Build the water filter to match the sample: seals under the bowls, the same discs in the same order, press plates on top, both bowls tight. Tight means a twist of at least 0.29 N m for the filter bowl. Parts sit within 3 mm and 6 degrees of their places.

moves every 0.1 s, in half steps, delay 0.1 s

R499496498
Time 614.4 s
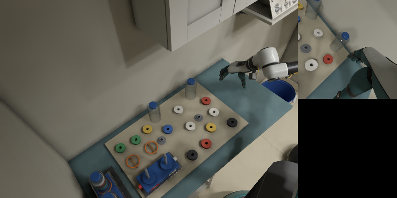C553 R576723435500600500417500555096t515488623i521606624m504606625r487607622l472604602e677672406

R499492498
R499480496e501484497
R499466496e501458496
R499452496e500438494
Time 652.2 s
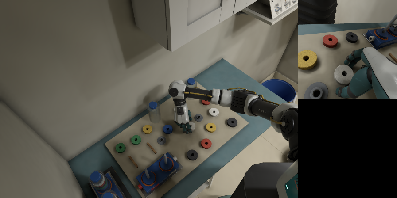C553 R521768403530595494482500402057t515506625i524579626m506579625r490540566l479539559e576708393

Rt500510500i500495500m500495501
R503502501t500502500i500499500m500499500
Rt500504499i500495499m500496499
R502498499t500509499i499493499m499493499r500500497l500500498
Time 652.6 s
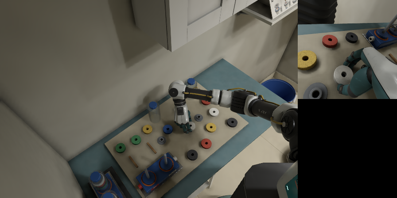C553 R521768402530595494483500402046t515514625i524574626m507576625r490540566l479539559e576708393

R492474496502502499500t501513498i499492498m499492498l501500497
R479442494502506499500i499493499r500500497
R455430477500514500500t501515498i499491499m500493499r500500497l501501497
R431436455500522500500
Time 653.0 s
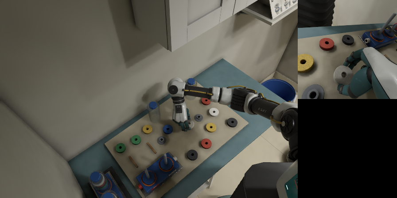C553 R518761402530595494479501402043t515515624i523573625m506573624r490540562l479539556e576707395

R420444436500526500500r500500497l500500498
R420448429500528500500t501515498r500501497l500500498
R426452428500530500500
R427452425500532500500
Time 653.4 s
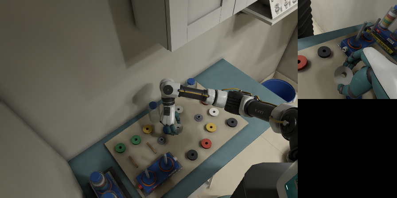C553 R502750389529595489461501408043t515515624i523572626m506572625r490540559l479539554e570707392

R430452420498534501500m500494498r500501498l500501498
R433452419501534502500
R435454416501534502500
R436454416500532500500r499501499l500501499
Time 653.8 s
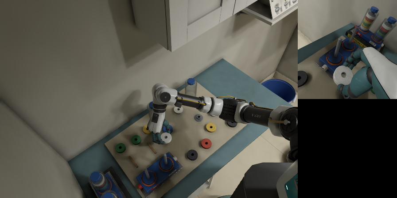C553 R487740372525595482440501420043t515515624i523572626m506572625r490541557l478540552e564711385

R439456411500532500500
R443456409501532502500
R446458406501530502500
R450460405500528500500
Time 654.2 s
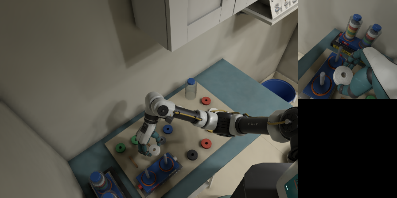C553 R474732353520595477423500436043t515515624i523572626m506572625r490542556l478541551e555717372

R464474409500524500500
R479490418501520502500
R493498447501512502500
R499498477
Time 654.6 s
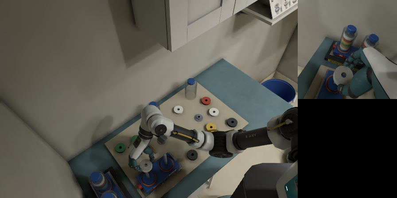C553 R467728335516595473414500450043t515515624i523572626m506572625r490542556l478541551e547721351

R501498497
hold
hold
R499502496
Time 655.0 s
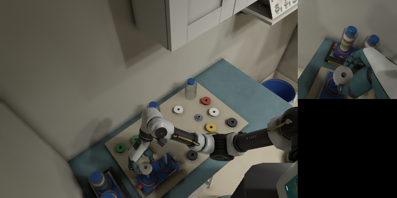C553 R467728335515595473413500450043t515515624i523572626m506572625r490542556l478541551e547722348

R494510496
R497516497
R499524498
R502548499497500499500
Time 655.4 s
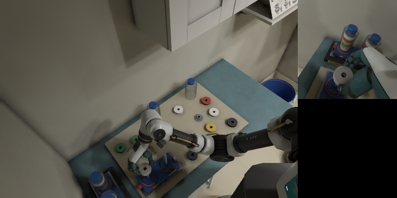C553 R466731334515595473413500450043t515514624i523572626m506572625r490542556l478541551e547722348

R500574500492500496500
R500588500
R500584500t501514498i499492498m500496499r500501500
R502566499t501516498m500495499
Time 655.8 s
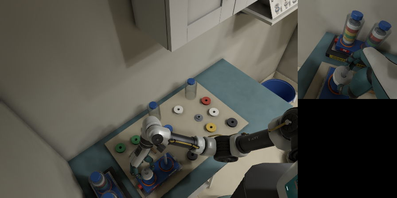C553 R466747334518594470414500450043t515514624i524572626m506572625r490542556l478541551e551725348

R502544499t500511499i499494498m500497499
R501524497t500513499i499493499m500496499
Rt500514498
Rt501516498i499492499m500495499
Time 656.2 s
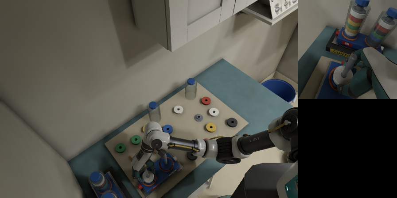C553 R466756335517594470413500450043t515514624i524572626m506572625r490543556l478541551e554727347

hold
Rt500513498m500496499
Rt500507499i500496499m500498499
Rt500501500i499500500m500499500
Rt500498500i500502500m500502500
Rt500496500i500504500m500504500
R502476499t500491500i500514500m500513500r500499502l500499501
R501440497t500484499i500520499m500520500r500497503l501497503
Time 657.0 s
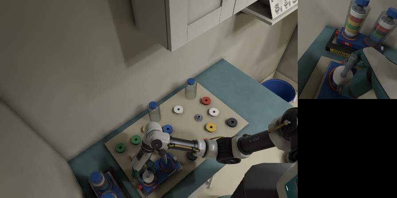C553 R466756335517594470413500450047t515512624i524574626m506574625r490543556l478541551e554727347

R501408497500502500500t500490500r500498506l501498505
R503394497500506500500t500496500i500508499r500499504
R509398501500516500500r500500503
R515410508500530500500r500500502l500501503
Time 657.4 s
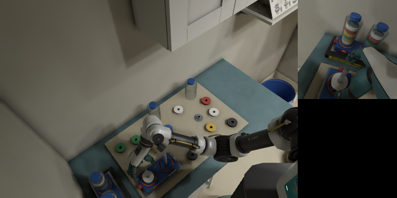C553 R466740334516594470412500452079t515499624i524594625m506593625r490540561l479539555e551725348

R530434520500538500500r500500502
R546460531500540500500r500500502l500500503
R557484538500538500500r500500502
R559500539500538500500r500500502
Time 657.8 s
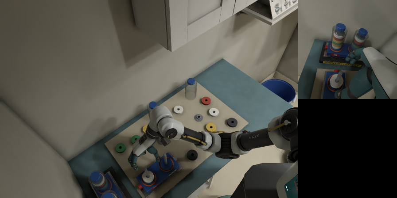C553 R471726339508594467403499475079t515500624i524594625m506593625r490540564l478540558e555726353

R556510536502538499500
R554514535501538497500
R553514533499538498500
R550516532500540500500
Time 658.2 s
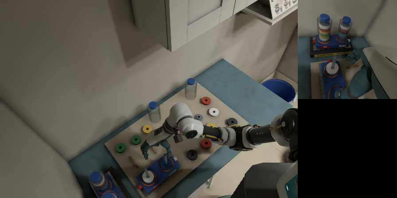C553 R482727348499594467400500503079t515500624i524594625m506593625r490540566l478539559e572730361

R548518531502540499500
R548518531502538499500
R545518529502538499500
R545518529502538499500
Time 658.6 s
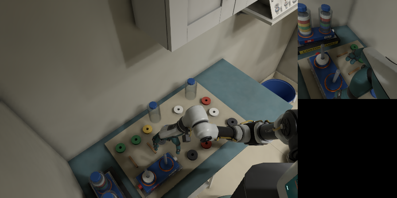C553 R492731355489594468405500532079t515500624i524594625m506593625r490540566l478539559e588730366

R545518527500538500500
R545520529500540500500
R544520530502540499500
R543520528501538497500
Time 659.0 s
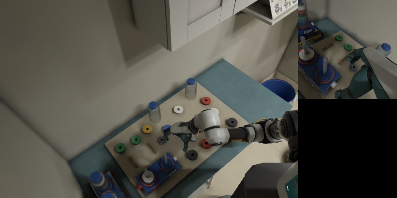C553 R502736362480594473418500557079t515500624i524594625m506593625r490540566l478539559e602730367

R542520526501540497500
R542520526502540499500
R540522527502538499500
R544522530499540498500
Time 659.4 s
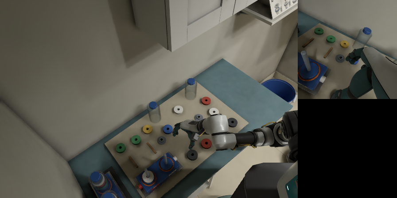C553 R511740369474594480438500578079t515500624i524594625m506593625r490540566l478539559e611730362

R544522530499540498500
R544522530502540499500
R543522528502538499500
R543522528501540497500
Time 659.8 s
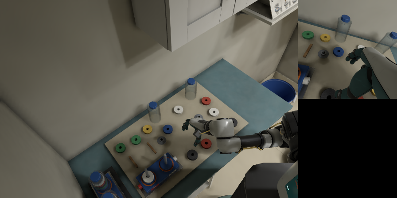C553 R520745376470595488463500593079t515500624i524594625m506593625r490540566l478539559e619728360

R544522530501540497500
R544524532499540498500
R547524533499538498500
R547526535502538499500
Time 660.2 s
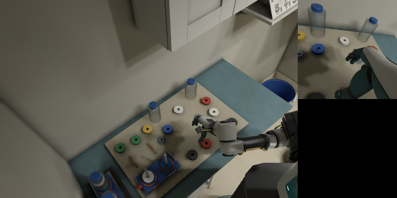C553 R530750383468595497491500600079t515500624i524594625m506593625r490540566l478539559e625726361

R549526534502540499500
R552528536499540498500
R552528538499538498500
R553528539499536498500
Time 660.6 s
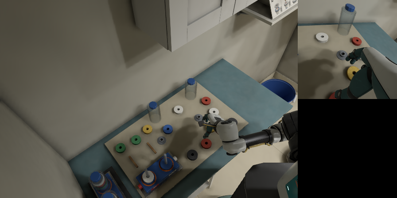C553 R541756392469595506520500598079t515500624i524594625m506593625r490540566l478539559e630720368

R542520531500528500500
R519508513502514499500
hold
R496498495
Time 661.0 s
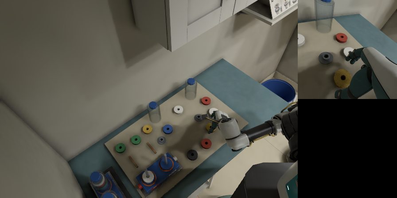C553 R549761399471595512538500592079t515500624i524594625m506593625r490540566l478539559e633713376

hold
hold
R497498499
R499508498t500512500i500486500m500488500
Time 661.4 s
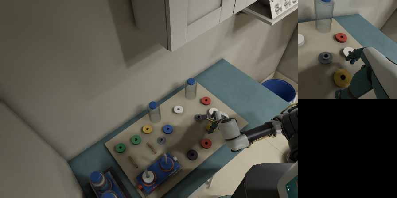C553 R549761399471595512538500592079t515500624i524594625m506593625r490540566l478539559e633714375

R501524496
R501532496t500512500i500487500m500488500
R499528496t500511500i500488500m500488500
R499520496t500510500i500495500m500490500
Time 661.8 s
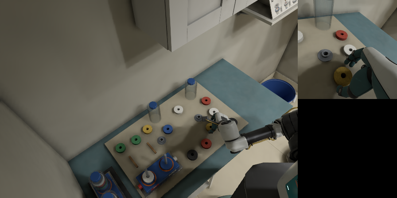C553 R550765399471595512538500592055t515511624i524580625m506582625r490540566l478539559e634716371

Rt500508500i500495500m500495500
R497502497497500499500t500501500i500499500m501500500
R497502499t500506499i499496499m500497499r500500499l501500499
R496484499498496501500t500511498i499493499m500494499r500500497l501500497
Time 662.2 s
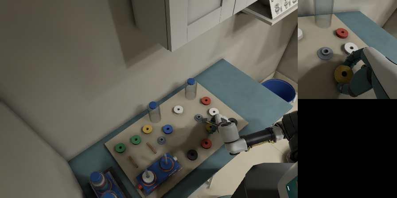C553 R550768398471595512538499592045t516516625i524575625m506576625r490540566l478539559e633717369

R494450500500490500500t500513498
R480428498500480500500t501515498i499491499m500492499r500500497
R459428490500470500500r500500497l501500498
R444440483500464500500l501501498
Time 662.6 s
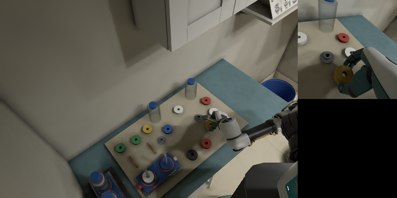C553 R548760399470595510531500595043t515517624i524574625m506575625r490540563l479539557e633709380

R437452474500462500500r500500497l500501498
R435460469500460500500r500501497l500500498
R436466466500462500500
R440468465500462500500r500501498l500501498
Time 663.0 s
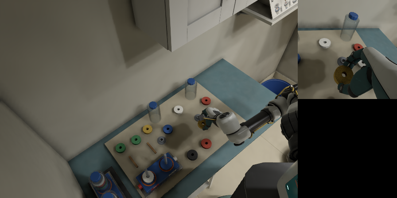C553 R536749394469595501504500600043t515516625i524574625m506575625r490540559l479540554e627702391

R443472466500462500500
R443474466500460500500
R443476466500460500500t502515497r500501499l500501499
R444474464500460500500
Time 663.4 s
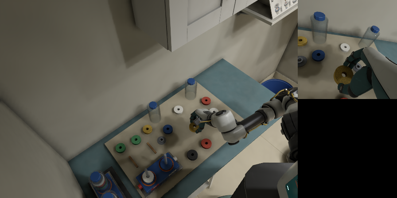C553 R525743388470595493477500597043t515516625i524574625m506575625r490541557l478541552e622707389

R446474463501462502500
R446476463501462502500r499501499l500500499
R446478463500462500500
R448478462500462500500
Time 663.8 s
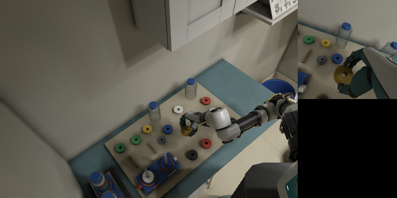C553 R514738381473595485450500586043t515516624i524574625m506575625r490542556l478542551e615713387

R448478462500460500500
R450478464500462500500
R450478462500462500500
R449478460500462500500
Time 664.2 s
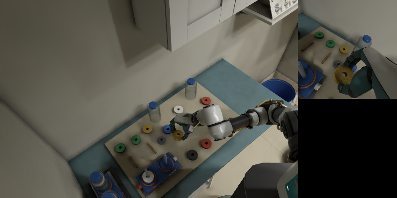C553 R504734373479595478428500569043t515516624i524574625m506575625r490543556l478542551e605719384

R451478459500462500500
R451478459500462500500
R451478459501462502500
R448478458499460503500
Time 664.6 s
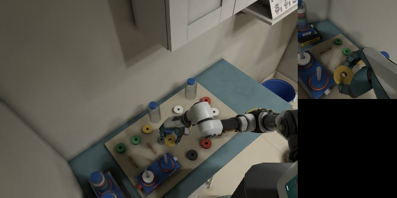C553 R494730365486595473411500546043t515516624i524574625m506574625r490543556l478542551e592725377

R450478457500462500500
R450478456500462500500
R449478454500462500500
R450480451500462500500
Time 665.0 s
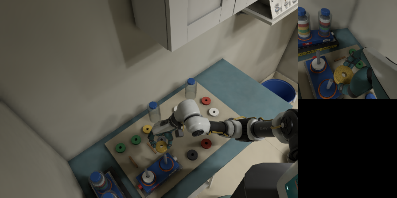C553 R484726356494595470402500519043t515516624i524574625m506575625r490543556l478542551e575728368

R449480447500462500500
R450482443500462500500
R450486438501462502500
R459504440501462502500
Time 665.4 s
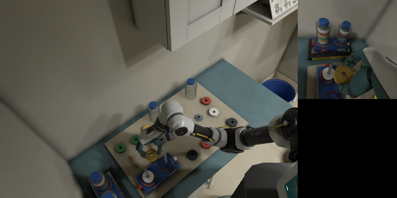C553 R473723345503595469400501491043t515516624i524574625m506575625r490543556l478542551e558726356

R472530448500464500500
R486536465500474500500
R497518484
hold
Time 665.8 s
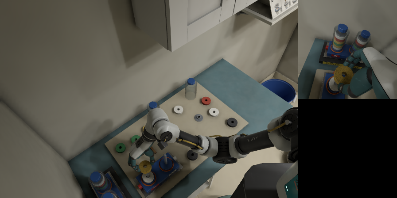C553 R467728335511595471406501467043t515516624i524574625m506575625r490543556l478542551e550724346

hold
hold
R499504496
R498510494
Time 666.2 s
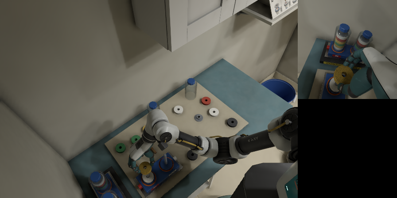C553 R467728335511595471406500466043t515516624i524574625m506575625r490543556l478542551e550725346

R501516496
R501522497
R502540499
R501560497
